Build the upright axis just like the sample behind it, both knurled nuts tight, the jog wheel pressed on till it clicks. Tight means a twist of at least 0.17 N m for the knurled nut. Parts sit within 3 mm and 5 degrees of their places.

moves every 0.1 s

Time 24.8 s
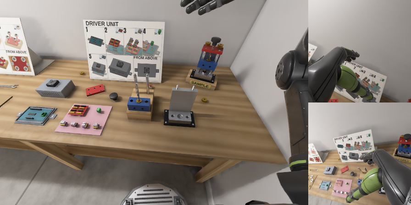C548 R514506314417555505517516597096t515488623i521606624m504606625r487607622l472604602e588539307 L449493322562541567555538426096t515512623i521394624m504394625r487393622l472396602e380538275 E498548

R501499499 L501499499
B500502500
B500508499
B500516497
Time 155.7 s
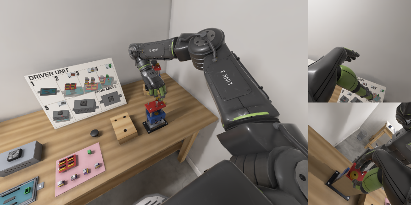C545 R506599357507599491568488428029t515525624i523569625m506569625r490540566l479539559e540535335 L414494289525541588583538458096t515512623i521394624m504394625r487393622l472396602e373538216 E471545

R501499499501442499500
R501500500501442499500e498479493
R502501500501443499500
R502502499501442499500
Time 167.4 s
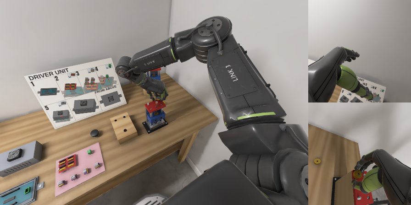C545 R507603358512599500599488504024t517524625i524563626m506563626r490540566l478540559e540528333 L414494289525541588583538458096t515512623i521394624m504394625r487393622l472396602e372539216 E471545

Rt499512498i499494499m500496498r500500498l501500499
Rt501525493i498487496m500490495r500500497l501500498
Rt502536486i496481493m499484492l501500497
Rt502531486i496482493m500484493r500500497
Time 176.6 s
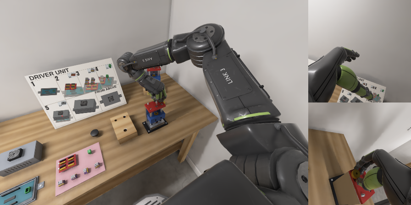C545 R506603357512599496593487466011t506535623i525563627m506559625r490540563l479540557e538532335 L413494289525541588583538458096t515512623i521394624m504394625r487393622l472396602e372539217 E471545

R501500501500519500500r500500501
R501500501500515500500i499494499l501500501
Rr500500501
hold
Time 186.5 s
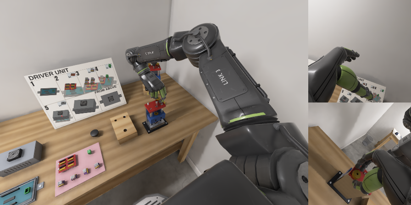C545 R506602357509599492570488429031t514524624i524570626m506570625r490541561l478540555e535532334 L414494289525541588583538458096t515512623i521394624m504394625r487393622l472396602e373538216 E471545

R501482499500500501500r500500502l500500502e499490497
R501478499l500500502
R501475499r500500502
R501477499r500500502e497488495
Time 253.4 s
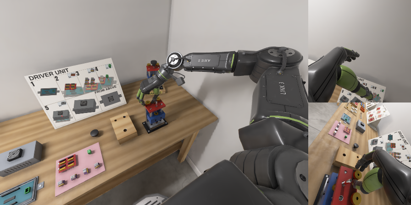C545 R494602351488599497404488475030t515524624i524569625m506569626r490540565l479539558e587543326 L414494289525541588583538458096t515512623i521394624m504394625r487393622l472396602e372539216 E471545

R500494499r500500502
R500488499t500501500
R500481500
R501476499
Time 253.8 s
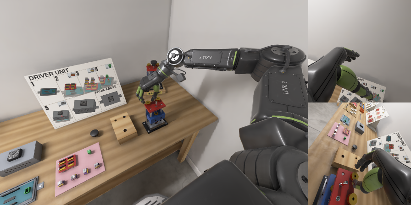C545 R494597351488599497404488475029t515525624i524569625m506569626r490540566l478539559e587542326 L414494289525541588583538458096t515512623i521394624m504394625r487393622l472396602e372539216 E471545

R501474499
R500476499
R500485499
R500494499
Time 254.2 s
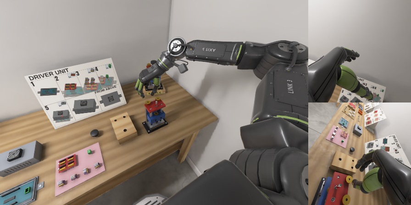C545 R494589351488599497404488475029t515525624i524569625m506569626r490540566l478539559e587539325 L414494289525541588583538458096t515512623i521394624m504394625r487393622l472396602e372539216 E471545

hold
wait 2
Rt500496501i499506501m500496498
Rt500485502i497518502m499483486
Rt500472501i495527501m499475467
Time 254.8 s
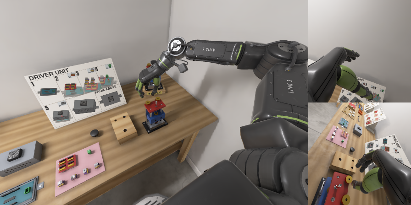C545 R494589351488599497404488475034t515520625i523576627m506562621r490540566l478539559e587539325 L414494289525541588583538458096t515512623i521394624m504394625r487393622l472396602e372539216 E471545

Rt500469498i493528498m500482461
Rt500478496i494519496m501493467
Rt500489497m501498484
Rm500499494
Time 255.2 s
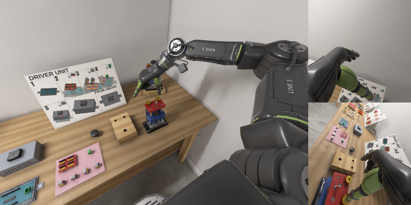C545 R494589351488599497404488475070t515489623i516605624m506543578r490540566l478539559e587539325 L414494289525541588583538458096t515512623i521394624m504394625r487393622l472396602e372539216 E471545

Rm500500496
R499499498500498500500t500510502i500494502m500501497
R492499491499487498500t500517502i500488502
R484499484498475496500i500488501
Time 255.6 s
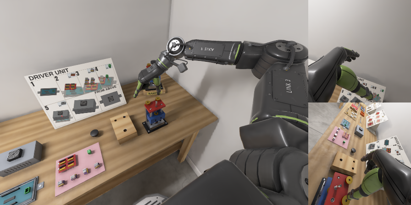C545 R493589349490599496406489468060t515497625i515599626m506543574r490540566l478539559e584539327 L414494289525541588583538458096t515512623i521394624m504394625r487393622l472396602e372539216 E471545

R479499481497469495500t500510500i500489500e455495519
R479499480497469495500t500502499i500491499e451494517
R479499479497468494500t500503500i500495500
R480498479497468495500t500504500i500496500
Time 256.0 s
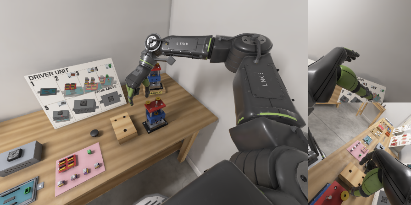C545 R485589341501599489430493429044t515506624i515586625m506543574r490540566l478539559e565537334 L414494289525541588583538458096t515512623i521394624m504394625r487393622l472396602e372538216 E471545

R481499479497469495500t501515499i501488500m500500498r500501498l501500499
R481499479497469494500t500503500i500495500m500500499r499500500l501500500
R480499479497468494500t500497500i500503500m500500501
R480499479498468495500i499507500r500500501l500500501
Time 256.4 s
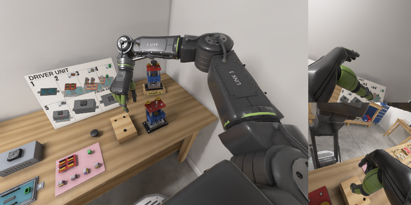C545 R476589333515598488469493405035t515512625i516581625m506543573r490540566l479539559e541538336 L414494289525541588583538458096t515512623i521394624m504394625r487393622l472396602e372538216 E471545

R481500479499469495500m500500501
R481501481500469494500
R481506485501469494500
R481512490503469495500
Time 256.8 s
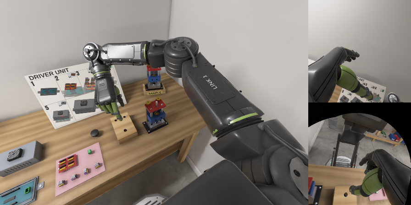C545 R468590326526596497515493401041t515508625i515585625m506543574r490540566l479539560e518539331 L414494289525541588583538458096t515512623i521394624m504394625r487393622l472396602e373538216 E471545

R482515494504469496500e450498473
R482516495505468496500e450490466
R483516496505468497500e455491465
R483517496505468497500e461500467
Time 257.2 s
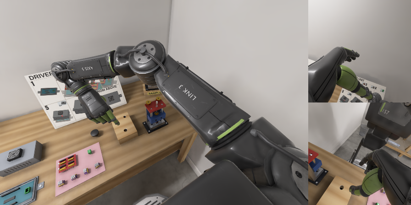C545 R460598325529594516558496419041t515508625i515585625m506543574r490540566l479539560e498537319 L414494289525541588583538458096t515512623i521394624m504394625r487393622l472396602e373538216 E471545

R483517497506468498500e468507473
R483518497506468498500e477513479
R484518498505469499500e484515486
R484518497505469499500e488517490
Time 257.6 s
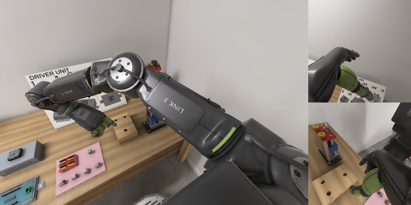C545 R452605325520591535589499454041t515508625i515585625m506543574r490540566l479539560e488541310 L414494289525541588583538458096t515512623i521394624m504394625r487393622l472396602e373538217 E471545

R484518497506468500500e492518495
R485518497506468501500e498519501
R485518498506468501500e500520503
R485518499506469502500e503519505
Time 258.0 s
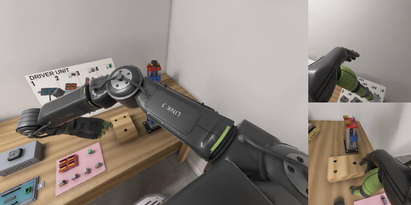C545 R443614325500588548600500500041t515508625i515585625m506543574r490540566l479539560e487549310 L414494289525541588583538458096t515512623i521394624m504394625r487393622l472396602e373538217 E471545

R484518499506468503500e505521508
R485517500506469503500e509524509
R485518500506468503500e511526511
R485518500506468503500e514525512
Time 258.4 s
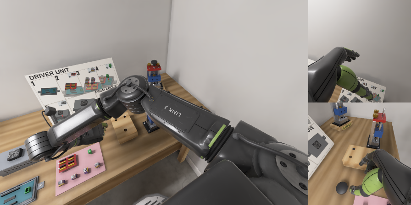C545 R435621325474583548589502546041t515508625i515585625m506543574r490540566l479539560e490559314 L414494289525541588583538458096t515512623i521394624m504394625r487393622l472396602e373538217 E471545

R484518501506468503500e516526512
R485517501506471503500e517525511
R492510500504482502500e511514507
R498503500501493501500e503505502
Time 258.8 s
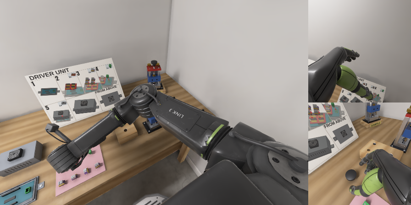C545 R428628324453579540565500576041t515508625i515585625m506543574r490540566l479539560e496568318 L414494289525541588583538458096t515512623i521394624m504394625r487393622l472396602e373538217 E471545

hold
hold
hold
hold
